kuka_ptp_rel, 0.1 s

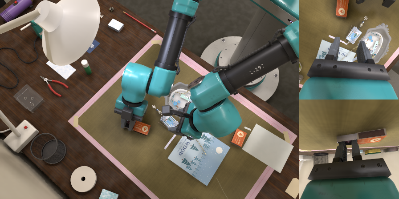R joints -11 74 58 -26 22 2, 892 -53 24, 48 23 -85, -42 91 0, 16. L joints -9 60 70 9 38 116, 792 75 102, 21 -45 -87, -90 -43 0, 47. Camera 1017 180 899, -25 -26 -93, -71 70 0

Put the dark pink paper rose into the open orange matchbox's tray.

R: GRIP(18.8)
